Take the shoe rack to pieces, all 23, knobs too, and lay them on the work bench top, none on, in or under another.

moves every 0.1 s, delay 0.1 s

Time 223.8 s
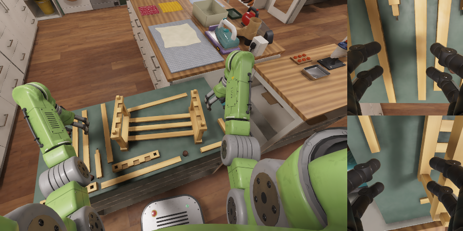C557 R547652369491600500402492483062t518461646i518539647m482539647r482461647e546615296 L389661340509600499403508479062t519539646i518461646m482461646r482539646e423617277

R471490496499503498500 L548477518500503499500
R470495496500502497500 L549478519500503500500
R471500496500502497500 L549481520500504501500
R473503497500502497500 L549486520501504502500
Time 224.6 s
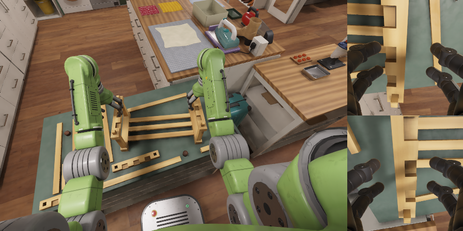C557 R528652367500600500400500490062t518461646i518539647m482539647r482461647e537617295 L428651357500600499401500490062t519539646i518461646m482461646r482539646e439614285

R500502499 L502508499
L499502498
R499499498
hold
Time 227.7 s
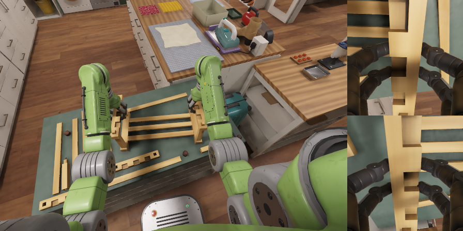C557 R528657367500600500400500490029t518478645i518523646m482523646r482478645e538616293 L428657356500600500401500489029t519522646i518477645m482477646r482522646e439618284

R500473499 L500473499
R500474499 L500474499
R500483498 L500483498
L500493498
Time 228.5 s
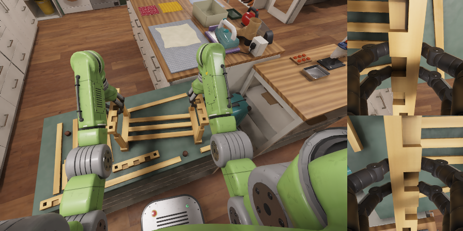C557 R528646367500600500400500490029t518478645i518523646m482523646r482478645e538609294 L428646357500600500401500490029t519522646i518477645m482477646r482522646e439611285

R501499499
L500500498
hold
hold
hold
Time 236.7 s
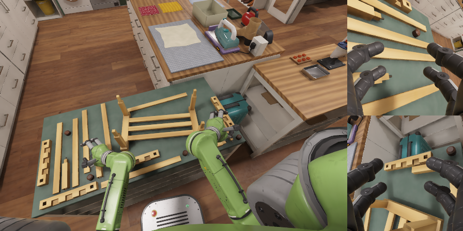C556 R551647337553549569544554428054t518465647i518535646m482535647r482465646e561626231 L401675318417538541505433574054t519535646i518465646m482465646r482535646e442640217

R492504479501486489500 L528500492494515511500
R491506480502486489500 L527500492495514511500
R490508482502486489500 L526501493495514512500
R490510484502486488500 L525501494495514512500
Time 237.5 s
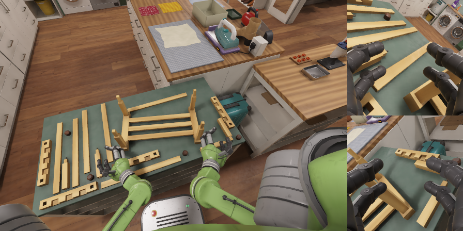C556 R542655324533527591584536459054t518465647i518535646m482535647r482465646e590621238 L423675313430518569557455569054t519535646i518465646m482465646r482535646e424636212

R487520497504488488500 L517500500496513512500
R487521500505489489500 L515500501497512512500
R489519502504491490500 L514499503497512512500
R490517504504492491500 L513498505497513513500
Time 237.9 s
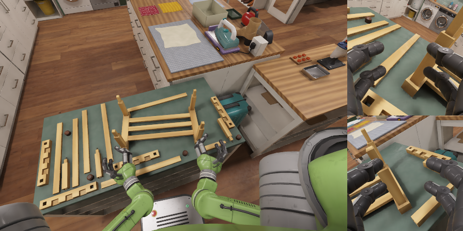C556 R537662324522517596593525474054t518465647i518535646m482535647r482465646e592624245 L430675313439511579573469561054t519535646i518465646m482465646r482535646e420635213

R489518507505491490500 L511498508497513514500
R488520510506490488500 L508498511497513515500
R489519513507490487500 L505497515498513515500
R491516515507490487500 L502498516498512513500
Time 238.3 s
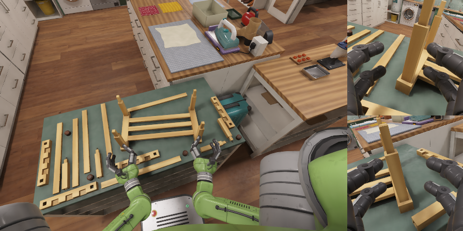C556 R532670327512506599599510488054t518465647i518535646m482535647r482465646e585629239 L435673318454503589588488546054t519535646i518465646m482465646r482535646e422635209

R495509514504493491500 L499499515498508509500
R499504512501497496500 L496500512499505505500
Re492508484 L497500507
Re500507492
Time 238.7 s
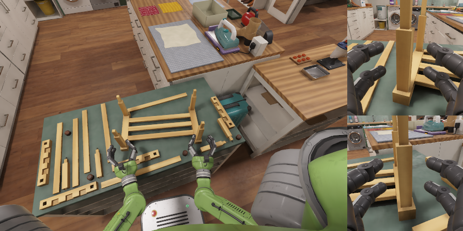C556 R530673333505500600600500495054t518465647i518535646m482535647r482465646e577631230 L434673324463500593593500537054t519535646i518465646m482465646r482535646e429635205

R500500501
hold
Re503506495
Re504507495
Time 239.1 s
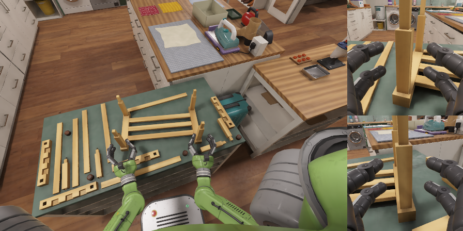C556 R530673333504500600600500496054t518465647i518535646m482535647r482465646e577631230 L434673324463500593593500537054t519535646i518465646m482465646r482535646e429635205

R500499500
Re503505496
hold
hold
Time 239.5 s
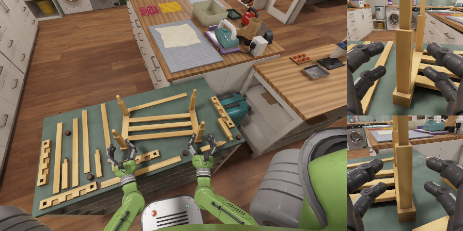C556 R530673333504500600600500496054t518465647i518535646m482535647r482465646e577632229 L434673324463500593593500537054t519535646i518465646m482465646r482535646e429635205

hold
hold
Re501505497 L499500501
R499500501
Re501506497
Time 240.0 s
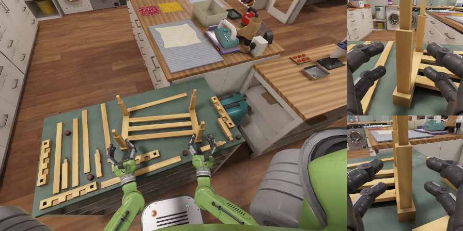C556 R530673334504500600600500496054t518465647i518535646m482535647r482465646e577632229 L434673324463500593593500537054t519535646i518465646m482465646r482535646e430635205

R500500501
hold
hold
R500501507t500506500i500495500m500494500r500505501 L496501507t500495500i500505500m500505500r500495500
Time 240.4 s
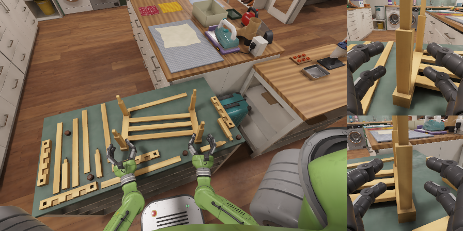C556 R530673334504500600600500496054t518465647i518535646m482535647r482465646e577632229 L434673324463500593593500537054t519535646i518465646m482465646r482535646e430635205

R501502514t500511500i500489500m500489500r500511501 L494502514t500489500i500511500m500511500r500489500
R501502518t500512500i500488500m500488500r500512500 L493501516t500489500i500512500m500512500r500488500
R501501517t500513500i500488500m500488500r500513500 L493500515t500489500i500511500m500512500r500488500
R500500511t500512500i500488500m500488500r500513500 L496500510t500489500i500511500m500512500r500488500
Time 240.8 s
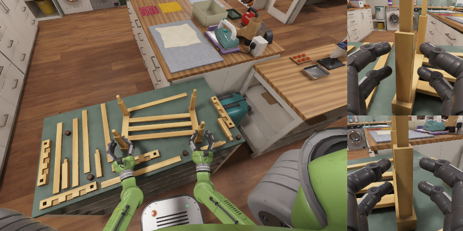C556 R531674341505500600600500495025t518481647i518521647m482521647r482479647e568635225 L431673331463500593593500537026t519521646i518478646m482479647r482521647e436637207

Rt500503499i500496499m500496499r500504499 Lt500497500i500502500m500502500r500498500
Rt500510495i500484494m500485494r500515494 L500500500t500494498i500510497m500511496r500489496
Rt500520491i500472487m500473487r500527487 Lt500485493i500523490m500524489r500477489
Rt500525488i500466482m500467482r500534482 Lt500477489i500534483m500534482r500466482
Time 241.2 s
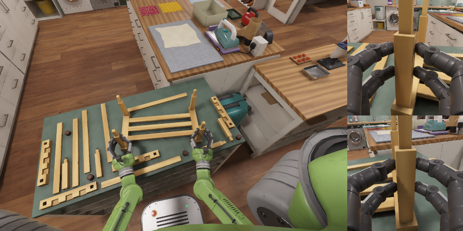C556 R530674341504500600600500496019t518483646i518518646m482517646r482483646e567635225 L431673331463500593593500537020t519518646i518482646m482482646r482518646e437638207

Ri500467483 Li500532484r500468483
R501499500500499500500 L500499499i500531484m500532483
R501496500500497500500t500523489r500532483 L500496499500504500500
R501494499500495500500m500468483 L499494499500508500500
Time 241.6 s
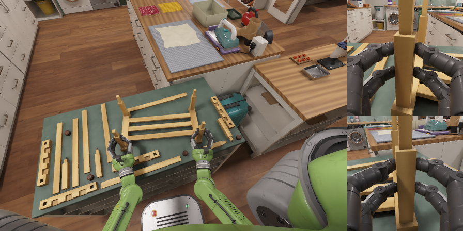C556 R531673341502500600600500498018t518484646i518518646m482517645r482483646e566635223 L431673331466500594594500534018t519517645i518483645m482483646r482517646e438637206

R500490498 L499489499
R500486499 L500486499
R500483500 L500484500
R500484500 L500483501
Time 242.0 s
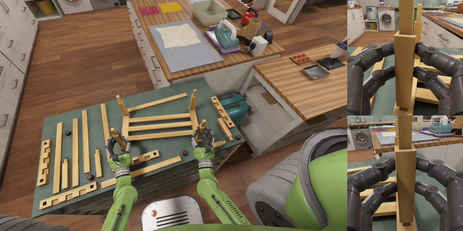C556 R530668341499500600600500501018t518484646i518518646m482517645r482483646e565633219 L431667331470500595595500530018t519517646i518483645m482483645r482517646e440635202

R500489500 L500489500
hold
R500499500
hold
hold
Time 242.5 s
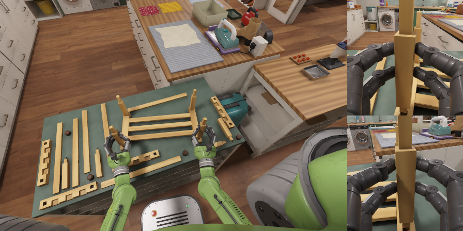C556 R530665341499500600600500501018t518484646i518518646m482517645r482483646e565632218 L431665331470500595595500530018t519517646i518483645m482483645r482517646e440634202

R499497497497500499500 L501499502497500500500
R497495494494500498500 L502498504494499499500
R495493491490500498500e521491500 L504496506491498499500
R494493491487500497500e523491503 L504496508488497499500e495495504
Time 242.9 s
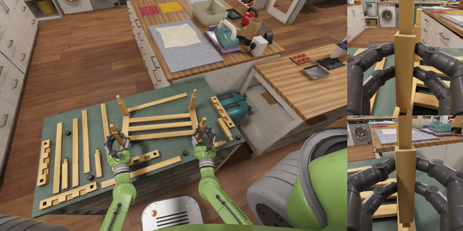C556 R529664339500509600600498501018t518484646i518517646m482517645r482483646e570629218 L432664333469508595595502531018t519517646i518483645m482483645r482517646e439633203

R494494493487500496500e513495503 L504496510486497498500e496493510
R494496496487500496500e507499501 L503496511485497498500e499492513
R494496498486501496500e504502501 L501498511485497498500e502494514
R493497499485501495500 L499499511485498498500
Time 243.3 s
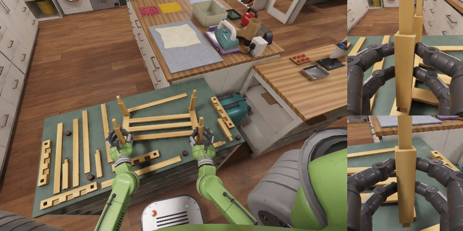C556 R527663337501528596600493501018t518484646i518517646m482517645r482483646e575629220 L433664337465528589594506535018t519517646i518483645m482483645r482517646e438631208

R493499500484501494500 L496499512484497498500
R494501503483500494500 L494499514483497497500e510505524
R496502506482500494500 L491501516482497497500
R496503509482500494500 L488502518482497497500
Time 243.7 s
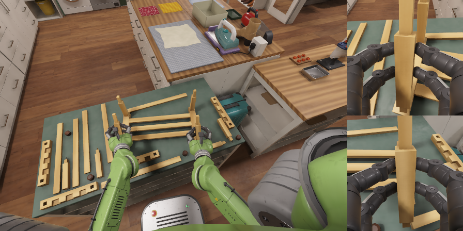C556 R525663338505550586599485503018t518484646i518517646m482517645r482483646e570630224 L430664343463549579592511537018t519517646i518483645m482483645r482517646e442631218

R497505512482499495500e469515517 L484504519481497496500
R500507514482499495500 L480505520481498495500
R503509516482499495500 L477507519482498495500
R505511517481499495500 L474508519482498495500
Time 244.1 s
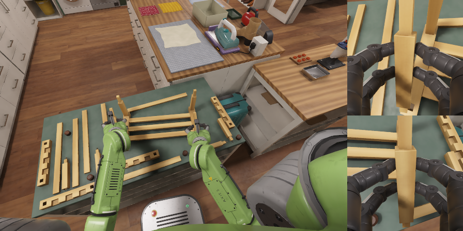C556 R525667343509571570598480508018t518484646i518517646m482517645r482483646e557635232 L422667350464570561592515537018t519517646i518483645m482483645r482517646e445630235

R507513519481498496500 L470510518482498494500t500478489m500530484
R510513521481498497500 L467512518482498493500
R514515523481498497500 L464514516483498492500
R517517525482497498500 L462515514484499491500
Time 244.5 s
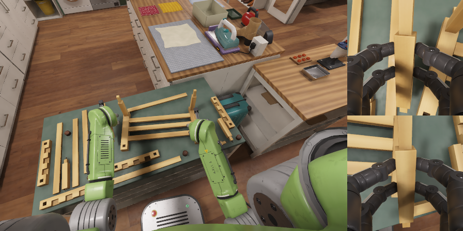C557 R530675352511588545596479518018t518484646i518517646m482517645r482483646e545637249 L407675358472589537593515535018t519517645i518483645m482483645r482517646e442626257

R520518525482497499500 L461517512484499491500
R523519525482497500500 L461519510484499490500
R525521525482497502500 L462520506485499489500
R527521524482497503500 L465520503486499489500
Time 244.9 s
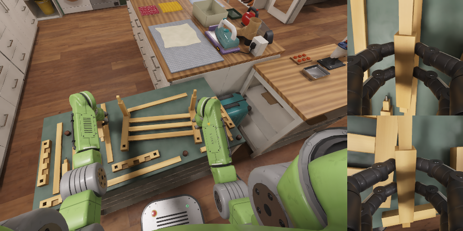C557 R539683361508597524595486527018t518484646i518517646m482517645r482483646e541636271 L393683361485597517594509533018t519517645i518483645m482483645r482517646e430619278

R525520520482497504500 L471520501487500489500
R521520516484497505500 L478520500489500489500
R513523508490498504500e504492526 L487522499493499493500e478492526
R506524502495499502500 L496523498497500497500
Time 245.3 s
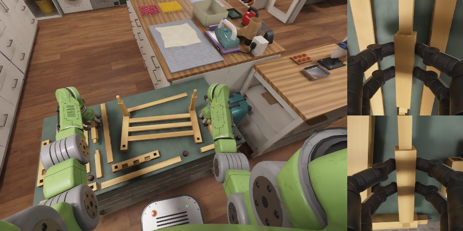C557 R547692367501600501595499532018t518484646i518517646m482517645r482483646e544630288 L383693361499600500594500533018t519517645i518483645m482483645r482517646e418611293

R501519498 L501518497
R500510498 L500508499
L500503499
R500501499 L501501499
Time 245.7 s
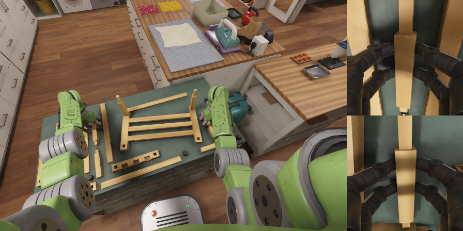C557 R547698367500600500594500533018t518484646i518517646m482517645r482483646e544631290 L383698361500600500595500533018t519517645i518483645m482483645r482517646e417612295

hold
R500500500
L500499499
hold
hold
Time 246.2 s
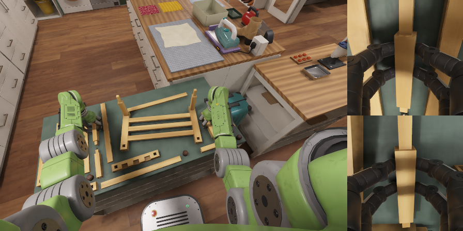C557 R547698368501600500595499533018t518484646i518517646m482517645r482483646e544631290 L383698361500600500595500533018t519517645i518483645m482483645r482517646e417612295

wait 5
Rt501522489i500469484m500470485r500531483 Li500528486m500528486r500469484
Rt500511496i500484494m500485495r500516494 Lt500489496i500514495m500514495r500484494
Rt499500500i500499500m500499500r500500501 Lt500501500i500501500m500501500r500500501
Rt500499500i500501500m500501500r500499500 Li500499500m500499500r500501500
Rt500499500i500501500m500501500r500499500 Lt500501500i500499500m500499500r500501500
Rt500499499i500502500m500502500r500499499 Lt500501500i500498500m500498500r500501499
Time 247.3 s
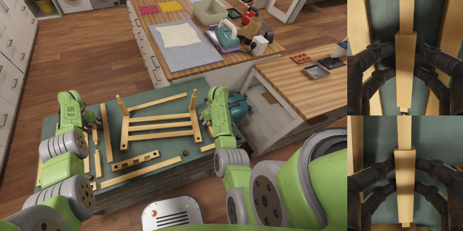C557 R547698368501600500595499533022t518481647i518519646m482519646r482481647e544631290 L383698361500600500595500533022t519520646i518481645m482481646r482520647e417612295

Rt500498500i500503500m500503500r500498500 Lt500503500i500497500m500497500r500502499
Rt500493500i500506500m500507500r500493500 Lt500505500i500495500m500495500r500505499
Rm500505500r500494500 Li500495501m500495501r500505501
Rr500496500 Lm500496501r500504501
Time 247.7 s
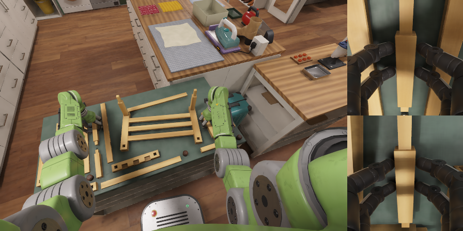C557 R547698367501600500595499533031t518476646i518523646m482523646r482477647e544631290 L383698361500600500595500533030t519524646i518477646m482478646r482523646e417612295

Rm500502500 Lt500502501i500498501
hold
Li500499500m500499500
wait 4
R500499498 L501498498
L501498497
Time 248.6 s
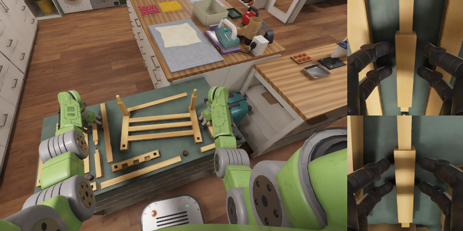C557 R547698367501600500595499533036t518474646i518526646m482526646r482474647e544631290 L383697361500600500595500533036t519526647i518474646m482474647r482526647e417612295

hold
hold
hold
R501491499 L501488499
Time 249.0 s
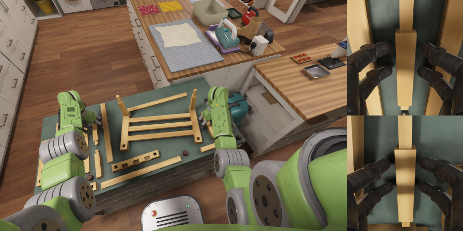C557 R547698367501600500595499533036t518474646i518526646m482526646r482474647e544631290 L383697360500600500595500533036t519526647i518474646m482474647r482526647e417612295

R501482499 L502477499501500500500
R500475499503501500500 L506471499506499502500
R499473498507502500500 L512473498511499505500
R496475497511503500500 L519476497515500507500
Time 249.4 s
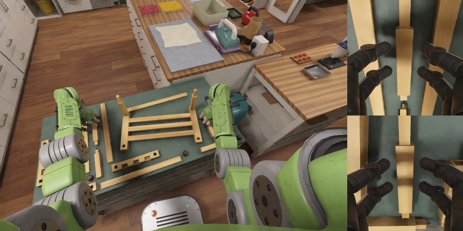C557 R547690367501600503595498532036t518474646i518526646m482526646r482474647e544630286 L385688360498600506594500533036t519526647i518474646m482474647r482526647e422614286

R494480498514504499500 L525480497517500507500
R492483499515504499500 L530483497518499507500
R490483500515504499500 L533485498518499507500
R489483500515504499500 L534485499518500507500
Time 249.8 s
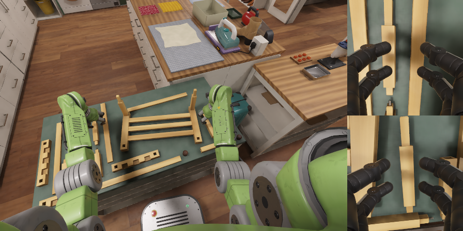C557 R544680368503597526597490524036t518474646i518526646m482526646r482474647e542633276 L397679361486593533594502534036t519526647i518474646m482474647r482526647e434624268

R489484500515505499500 L534485498518500507500
R488484499515505500500 L533486497519500507500
R488484499515504500500 L532486497519499507500
R489484499515504499500 L531487497519499507500
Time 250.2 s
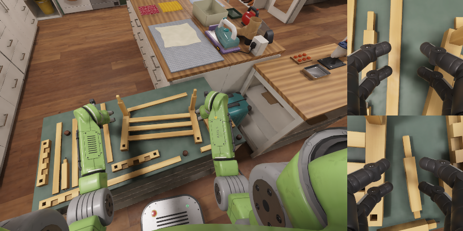C557 R539673369506589546598485515036t518474646i518526646m482526646r482474647e542636265 L410672361476580556593503536036t519526647i518474646m482474647r482526647e443630251

R489484500515504499500 L529488497519500507500
R489485500515504499500 L525489497519500507500
R489486500516504499500 L523490497519500507500
R490486500516504499500 L521491497519500507500
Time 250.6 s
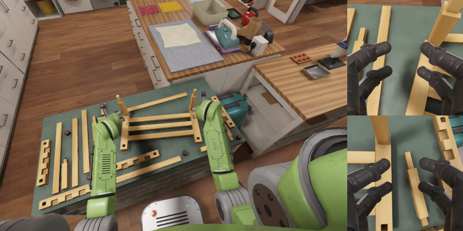C556 R535667370511578562598481506036t518474646i518526646m482526646r482474647e543638257 L420667361469562572593503537036t519526647i518474646m482474647r482526647e446634237

R490486500515504499500 L518491497518500507500
R492487500512503499500 L515492497516500506500
R494490500510502500500 L512495498513501505500
R496493501506501500500 L507497499508501503500
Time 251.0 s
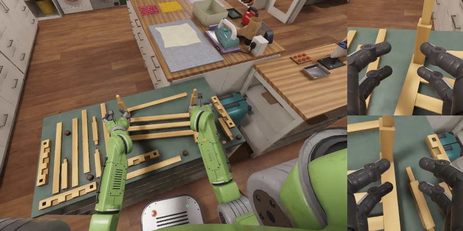C556 R531661371516563576598480497036t518474646i518526646m482526646r482474647e545639252 L427663360464538585593503538036t519526647i518474646m482474647r482526647e445637230

hold
hold
hold
hold
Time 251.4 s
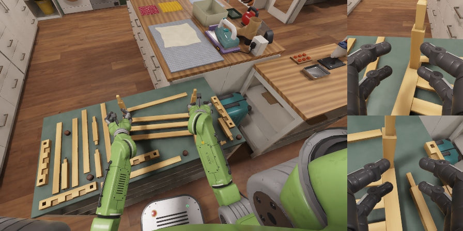C556 R530660371516562577598480496036t518474646i518526646m482526646r482474647e545639252 L428663360464536586593502537036t519526647i518474646m482474647r482526647e445637229

hold
L500500499
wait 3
R500502499 L500502499
R500508499e500508499 L500508499e500508500
R500516499e500517499 L500516499e500516500
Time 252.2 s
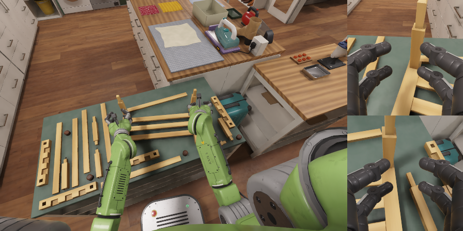C556 R530661371516562577598480496036t518474646i518526646m482526646r482474647e545639252 L428663360464536586593502537036t519526647i518474646m482474647r482526647e445638229

R500523499e500522499 L500523499e500521500
R500525499e500522499 L500525499e500522500
R500523499e500521499 L500523499e500522500
R500520499e500521500 L500521499e500521500
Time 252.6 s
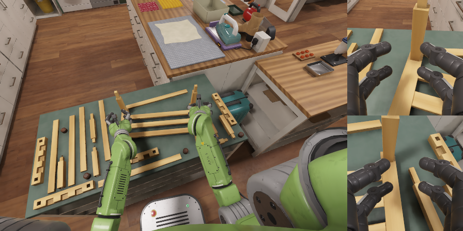C556 R530662371516562577598480496036t518474646i518526646m482526646r482474647e545639251 L427665360464536586593502537036t519526647i518474646m482474647r482526647e445638229

R501519499e500521500 L500520499e500521500
R501516499e500521501 L500516499e500520500
R500509499e500515501 L500508499e500515500
L501502499e500507500
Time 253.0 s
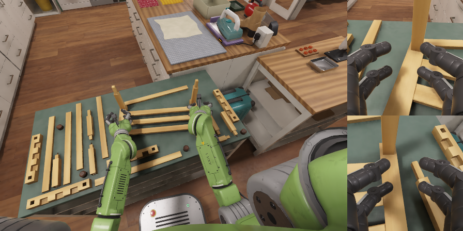C557 R530661371516562577598480496036t518474646i518526646m482526646r482474647e545639251 L427663360464536586593502537036t519526647i518474646m482474647r482526647e445637229

hold
hold
hold
R498500501505501501500t501498500i500502500m500502500r500498500 L500499501502500501500i500499500m500499500r500501500
R496500502510501502500t501493500i500508500m500507500r500492500 L501499502504500502500t500506500i500493500m500493500r500507500
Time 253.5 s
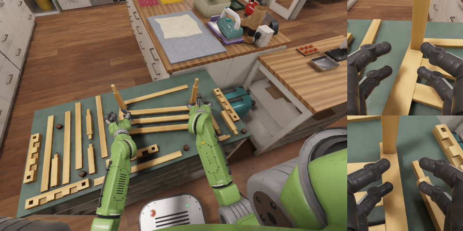C556 R530660371516561577598480496036t518474646i518526646m482526646r482474647e545639251 L428663360464535586593502537036t519526647i518474646m482474647r482526647e445638229

R496501503514502502500t500492500i500509500m500508500r500491500 L501498504507500503500t500509500i500491500m500491500r500509500
R496500503516502502500t500494500 L502497506508500503500
R495499503518502503500 L503496507509500503500
R495499504518502503500 L503494509510500503500
